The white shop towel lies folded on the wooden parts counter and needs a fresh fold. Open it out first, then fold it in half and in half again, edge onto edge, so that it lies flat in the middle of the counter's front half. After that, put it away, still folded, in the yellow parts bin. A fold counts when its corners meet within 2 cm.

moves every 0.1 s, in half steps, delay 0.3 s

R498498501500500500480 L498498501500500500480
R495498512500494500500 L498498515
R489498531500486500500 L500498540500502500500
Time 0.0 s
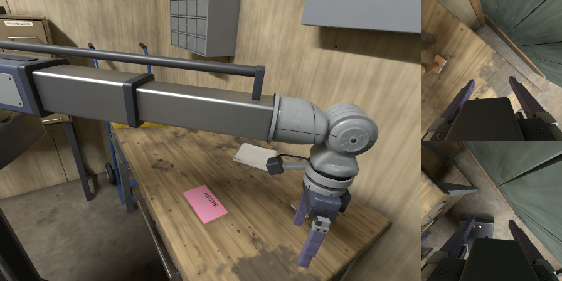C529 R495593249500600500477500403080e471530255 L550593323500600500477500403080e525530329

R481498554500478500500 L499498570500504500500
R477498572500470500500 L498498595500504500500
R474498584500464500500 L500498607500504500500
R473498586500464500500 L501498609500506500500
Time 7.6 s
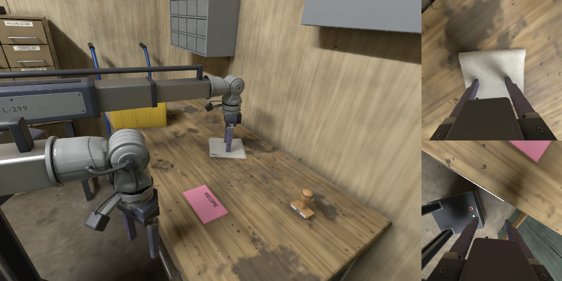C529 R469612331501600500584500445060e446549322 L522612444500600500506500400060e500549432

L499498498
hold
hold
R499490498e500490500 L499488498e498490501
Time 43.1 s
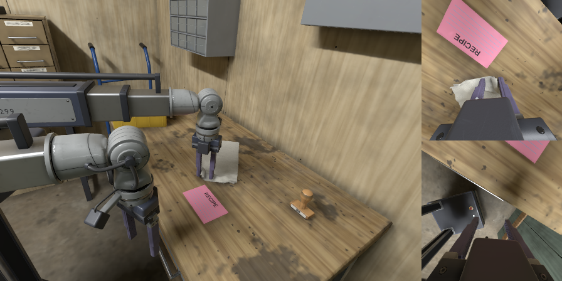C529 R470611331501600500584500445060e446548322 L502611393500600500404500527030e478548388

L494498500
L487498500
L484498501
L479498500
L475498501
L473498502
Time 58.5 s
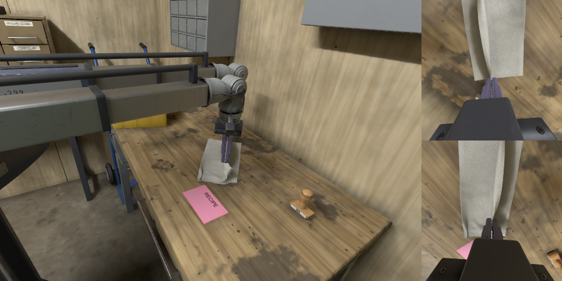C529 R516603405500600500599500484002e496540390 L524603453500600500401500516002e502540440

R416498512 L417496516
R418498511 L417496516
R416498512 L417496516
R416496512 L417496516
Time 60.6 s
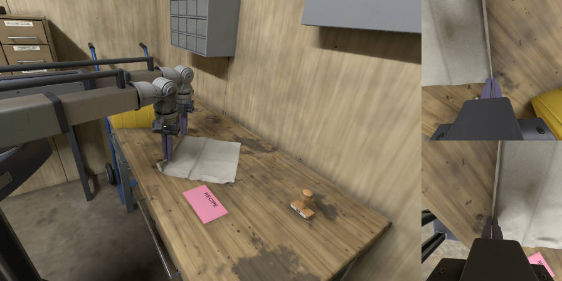C529 R469611413500600500599500484002e452547394 L477611462500600500401500516002e459547445

hold
hold
R485498498500500500528 L486498502500500500528
R471498501 L472498505
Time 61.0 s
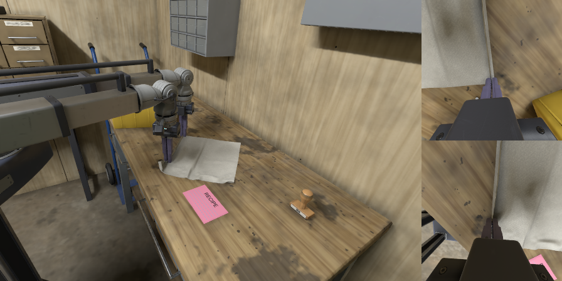C529 R469612413500600500599500484002e452549394 L477612462500600500401500516002e459549445

R463498503 L464498505
R464498505 L464498507
R466498504 L464498507502500499500
R466498504 L466496504
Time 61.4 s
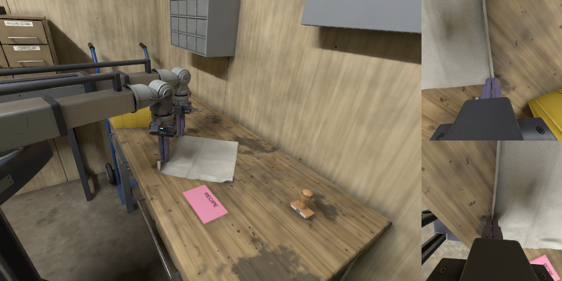C529 R466612413500600500599500484002e450549394 L474612462500600499401500516002e456549445

R466496504 L465496503
R468498504 L467496502
R480498502 L480498502
L492498500
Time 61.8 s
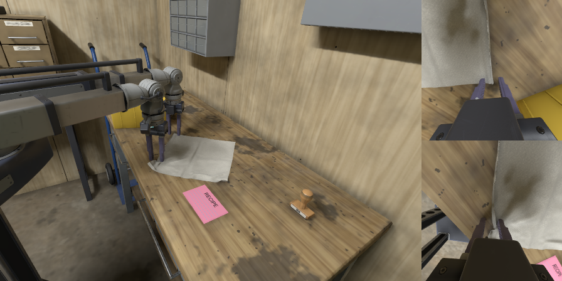C529 R458612414500600500599500484030e443549395 L466612464500600500401500516030e449549446

hold
hold
L501496497
hold
R499492498 L501492497
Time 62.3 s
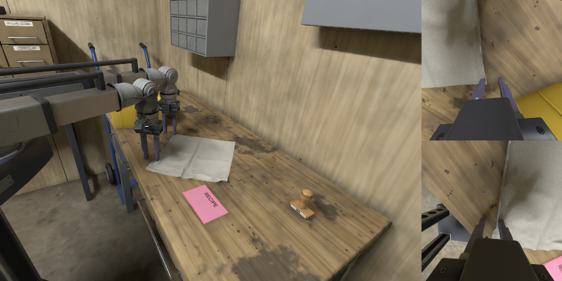C529 R455612415500600500599500484030e439549395 L463612464500600500401500516030e445549446

R499480498e501484502 L499480498e501484502
R499468498e501470502 L499466498e501470502
R499464498e501466502 L499462498e501466502
R499472498e501474502 L499472498e501474502
hold
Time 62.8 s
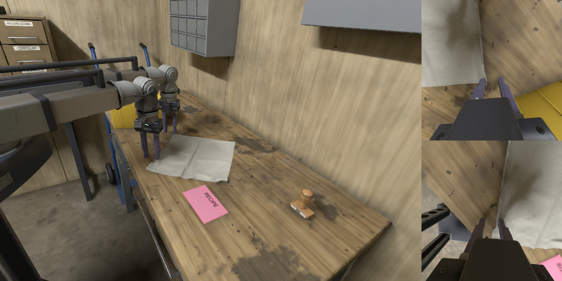C529 R455610415500600500599500484030e439548395 L463610464500600500401500516030e445548446

hold
hold
hold
hold
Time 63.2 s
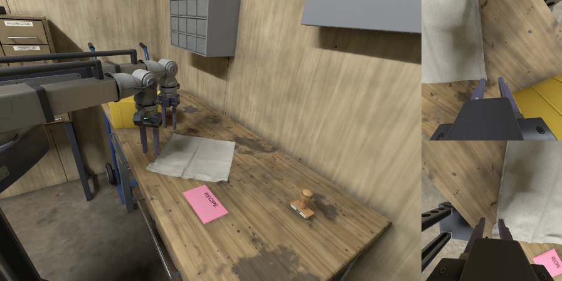C529 R455605415500600500599500484030e439543395 L463606464500600500401500516030e445543446

R501498496 L501496497
R504498478500502500500 L508496493500502500500
R508498460500504500500 L517496488500504500500
R509498449500504500500 L521496487500504500500
R508498451500504500500 L519496488
R505498469 L512496492500502500500
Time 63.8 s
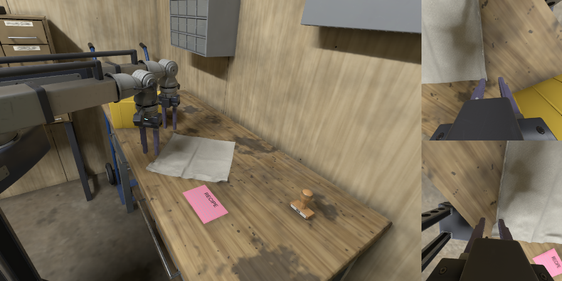C529 R455606414500600500599500484030e439543394 L463606464500600500401500517030e446543446

hold
hold
hold
hold
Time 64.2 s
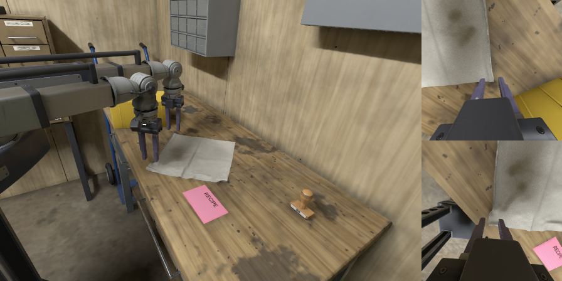C529 R456606405500600500598500481030e440543386 L467606462500600500402500519030e449543444

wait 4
R501502497 L501500497
R501512497e503514501 L501512497e501514502
R499524498e503526501 L499522498e501526502
R499524498e501526502 L499524498e501526502
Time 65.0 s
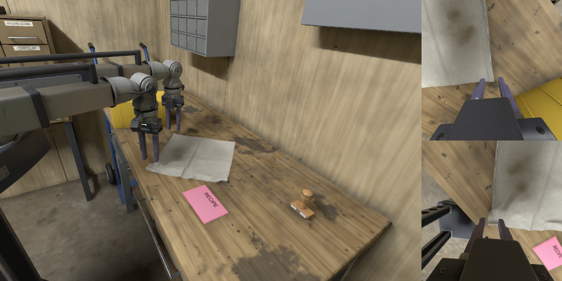C529 R457606405500600500598500481030e440543386 L467606462500600500402500519030e449543444

R499512498 L499512498
hold
hold
hold
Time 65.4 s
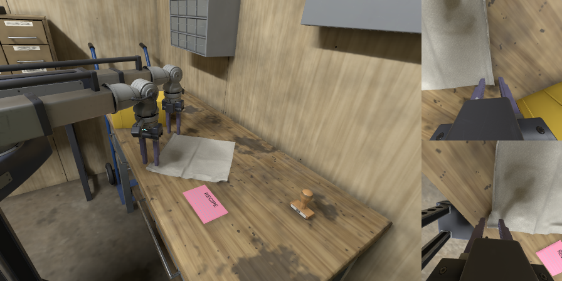C529 R457610405500600500598500481030e440547386 L467610462500600500402500519030e449547444

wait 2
R500500500 L499500498
R500502500 L499502498
R499504498 L499504498
R501504497 L502504499
R501506497 L501504497
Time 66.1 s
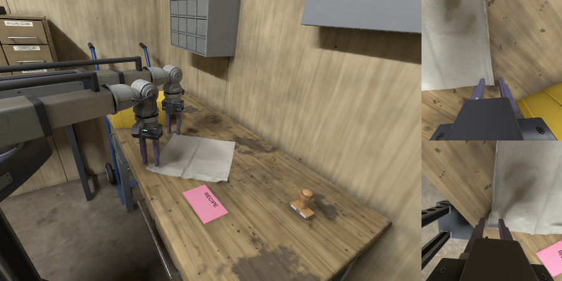C529 R457610405500600500598500481030e440548386 L467610462500600500402500519030e449548444

R499504498 L499504498
R499502498 L499502498
R499500498
hold
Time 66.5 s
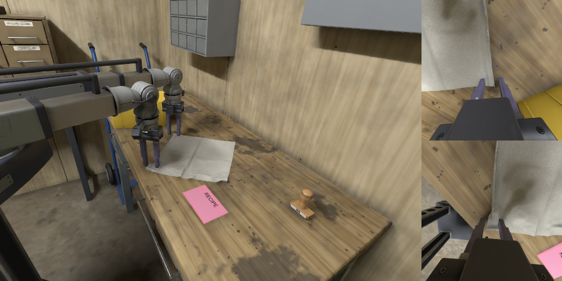C529 R457612405500600500598500481030e440549386 L467612462500600500402500519030e449549444

hold
R503498497500500500470 L501498497500500500470
R506498498
R508498498 L503498497
R508498498
R507498496 L504498499
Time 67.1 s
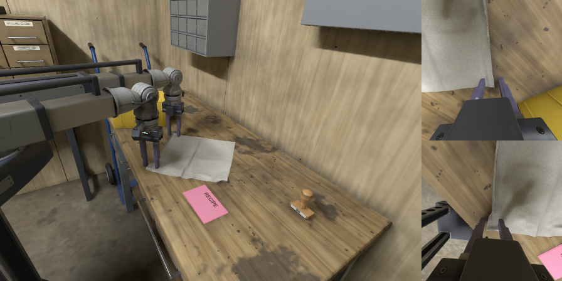C529 R457612405500600500598500481030e440550386 L467613462500600500402500519030e449550444

R507498496
hold
hold
hold
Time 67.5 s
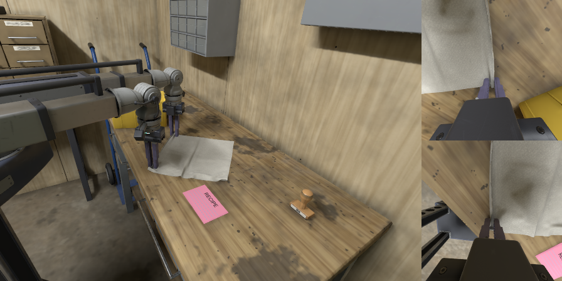C529 R458612404500600500598500481005e442550386 L468613462500600500402500519007e450550444

L499496498
R500488500e503490501 L499488498e500490500
R499472498e503474501 L499472498e502474499
R499460498e502462499 L499460498e503462501
R499462498e502464499 L499460498e503464501
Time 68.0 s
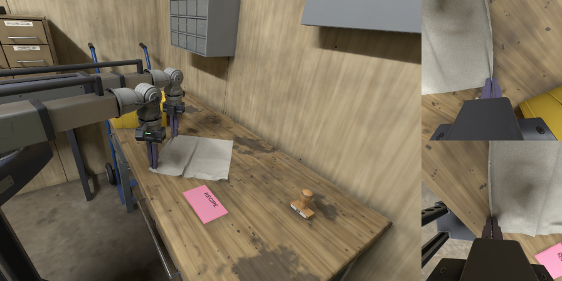C529 R459612404500600500598500481002e442550386 L468612462500600500402500519002e450550444

R501476497e503478501 L501474497e503478501
hold
hold
hold
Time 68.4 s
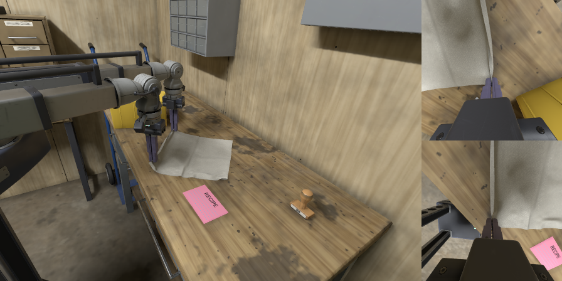C529 R459605404500600500598500481002e442543386 L468606462500600500402500519002e450543444

hold
R520498496 L520496496
R542498493 L542496493
R565498492501498502500 L564498490
R581498489 L581498489500498500500
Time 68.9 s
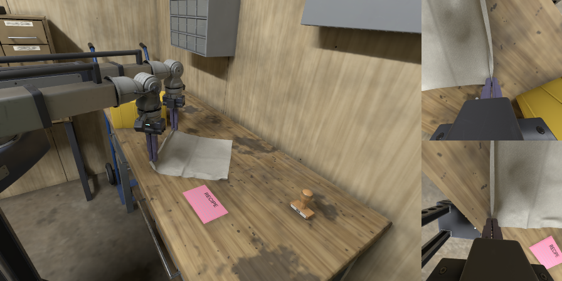C529 R459605404500600500598500481002e442542386 L468605462500600500402500519002e450542444

R586498488500498500500 L587496489
R588498487 L586496488500498500500
R586498488501498497500 L584496488500498500500
R586498488 L586496488
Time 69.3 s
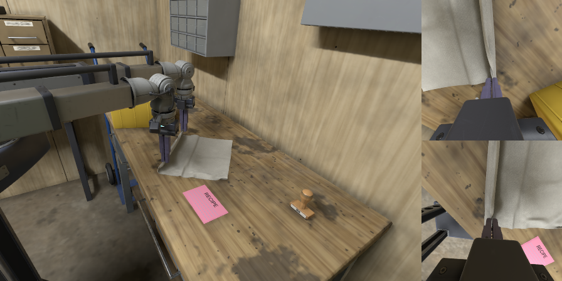C529 R472605403499600500598501482002e454542385 L481605460500600500402500518002e461542444

R586498486500498500500 L586496488500498500500
R586498488500498500500 L586496488
R586498488 L584496488
R584498488499498498500 L582496489499498498500
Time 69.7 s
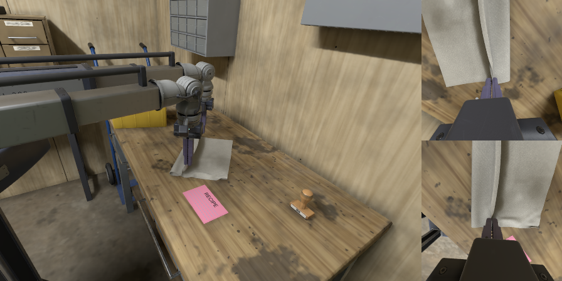C529 R490605400500600500599500483002e471542384 L499605458499600500401499517002e479542444

R568498491 L570496490
R552496492 L552496492502498499500
R527496494 L527496494
hold
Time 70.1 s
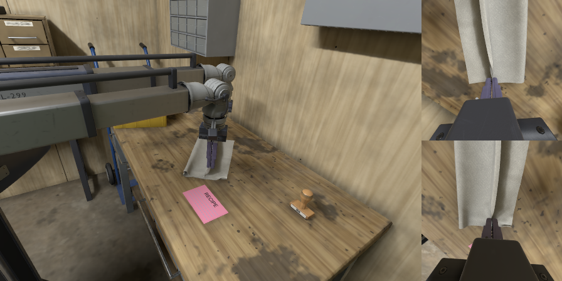C529 R509605398500600500599500485002e488542383 L517605456499600500401500516002e496542443

hold
L498496501
hold
hold
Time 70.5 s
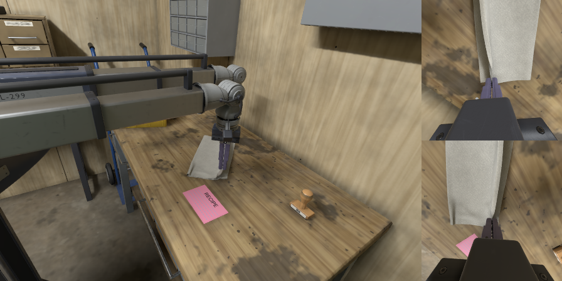C529 R516605397500600500599500485002e495542383 L525605455500600500401500515002e503542442

hold
L497496499
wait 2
R499498498
R499506498e503510501 L497506499e501510504
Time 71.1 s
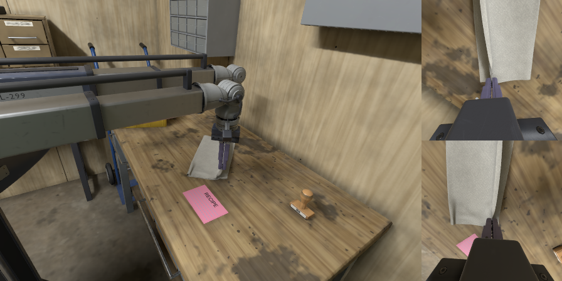C529 R516605397500600500599500485002e495542383 L525605455500600500401500515002e503542442

R499520498e503522501 L497518499e501522504
R499528498e503530501 L500526500e501530504
R499520498e503524501 L500520500e503524503
L499506498
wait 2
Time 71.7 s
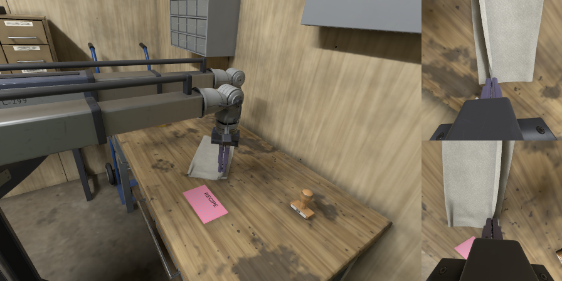C529 R516609397500600500599500485002e495546383 L525609455500600500401500515002e503546442

hold
R500498500500500500528 L499496498500500500528
hold
R497498499
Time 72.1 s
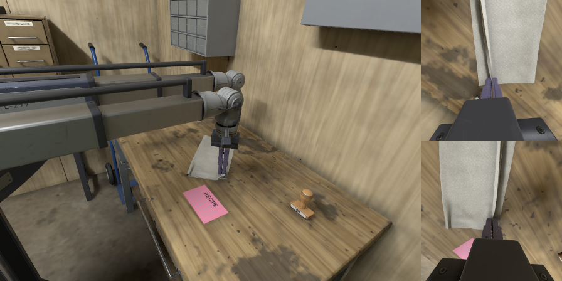C529 R516610397500600500599500485002e495547383 L525610455500600500401500515002e503547442

hold
hold
hold
hold
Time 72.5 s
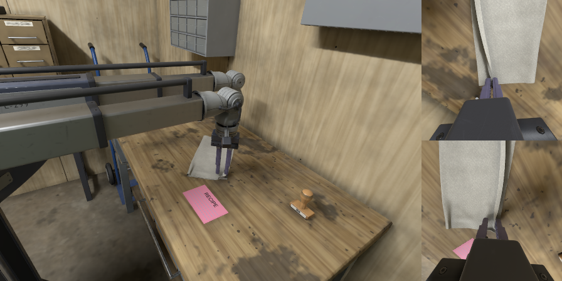C529 R516610397500600500599500485021e495547383 L525610455500600500401500515009e503547442

hold
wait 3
R508498498 L506496498
R517498495 L516496497
R527498492 L528496495
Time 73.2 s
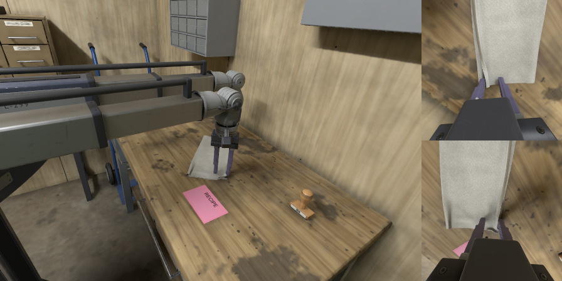C529 R516610397500600500599500485030e495547383 L525610455500600500401500515030e503547442

R533498492 L534496496
R533496492 L534496496
R531496492 L532496494
R519496494 L520496496
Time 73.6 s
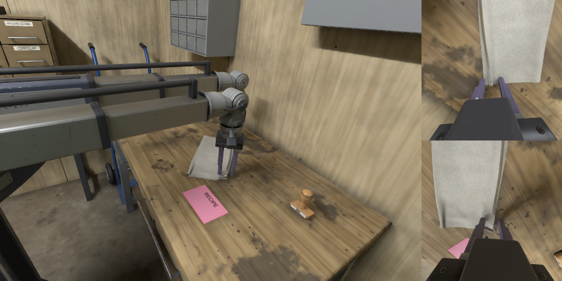C529 R520610396500600500599500485030e498548383 L529610455500600500401500515030e506548442

L508496498
R499496498
hold
hold
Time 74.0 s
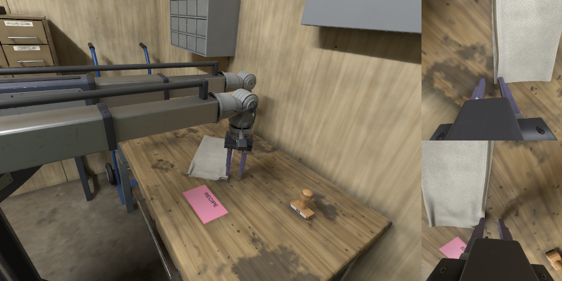C529 R526610395500600500599500485030e504547382 L535611454500600500401499515030e512547442

hold
L497496499
R497496499
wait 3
R497500499 L499500498
R497506499e502510499 L499506496e501510502
R499510498e502512499 L499508496e501512502
R499504498
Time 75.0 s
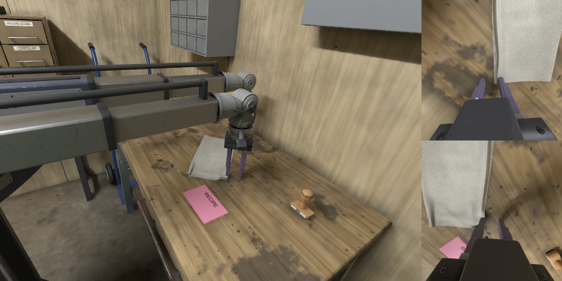C529 R526610395500600500599500485030e504547382 L535610454500600500401500515030e512547442

hold
hold
hold
R499490498e502494499 L497490499e499494504
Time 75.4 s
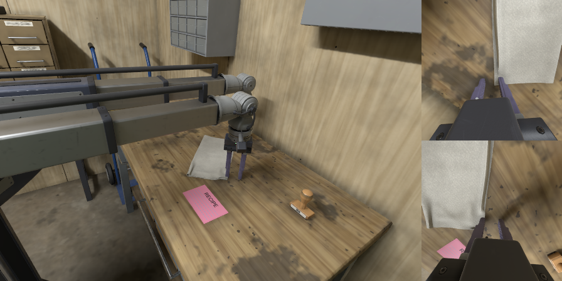C529 R525612395500600500599500485030e504549382 L534612454500600500401500515030e512549442

R499476498e502480499 L498476501e499480504
R499464498e502466499 L500462500e501466504
R497460499e503464501 L499460498e501464502
R497472499e501474502 L499470496e501474502
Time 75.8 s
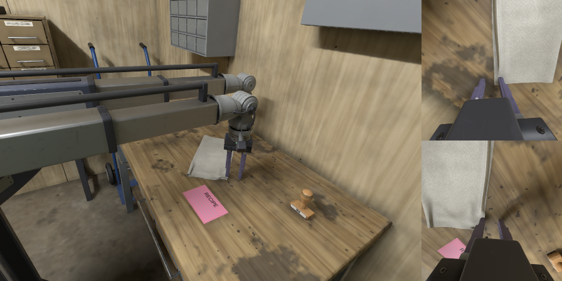C529 R526611395500600500599500485030e504549382 L534611454500600500401500515030e512549442

hold
hold
hold
hold
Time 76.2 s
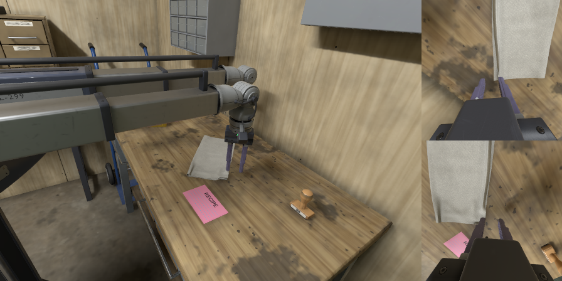C529 R525605395500600500599500485030e504542382 L534605454500600500401500515030e512542442

R499496498
R499496503500492500540 L492496496500492500540
R497496509500478500500 L481496491500478500500
R495496518500462500500 L465496484500462500500
R493496525502446499500 L453496477500446500500
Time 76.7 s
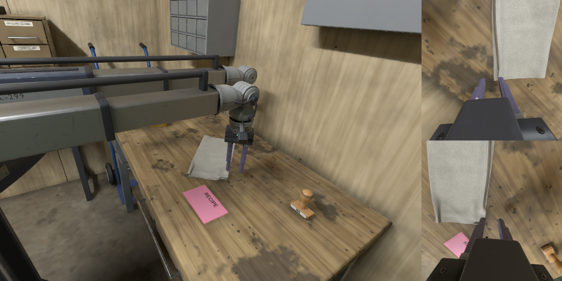C529 R526605395500600500599500485030e504542382 L534605454500600500401500514030e512542442

R491496530502436499500 L445496473500436500500
R491496530500432500500 L443496472500434500500
R491496532500432500500 L443496472500434500500
R493496532500432500500 L444496469500432500500
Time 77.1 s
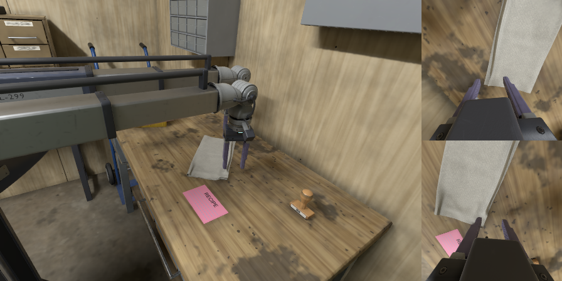C529 R525605400500600500599500517051e504542385 L527605451500600500402500483057e506542439

R491496532502432499500 L444496469500432500500
R491496530502434499500 L445496471500434500500
R491496530500434500500 L443496472500434500500
R493496532500432500500 L443496472500432500500
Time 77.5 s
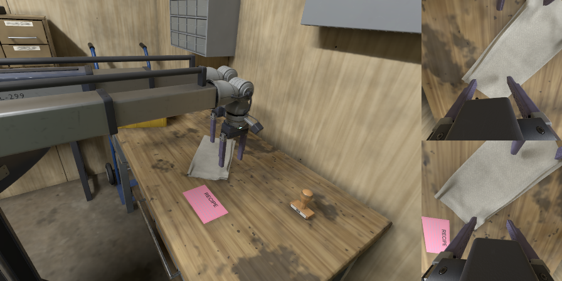C529 R523605407500600500578500562070e503542391 L515605445500600500422500438070e494542433

R494496529502438499500 L448496474500438500500
R495496523502450499500 L460496479500450500500
R494496514499466498500 L472496484498466501500
R497496505499484498500 L487496492498484501500
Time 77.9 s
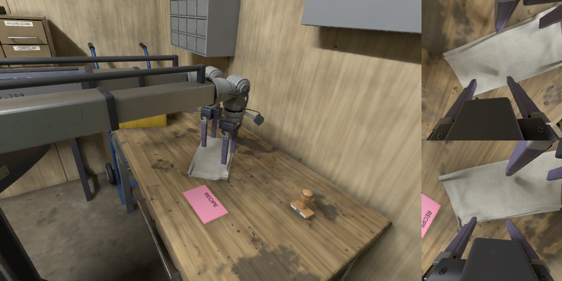C529 R522605414499600500539500592070e502542398 L503605439500600500460500408070e482542427

hold
hold
hold
R499500498 L499500498
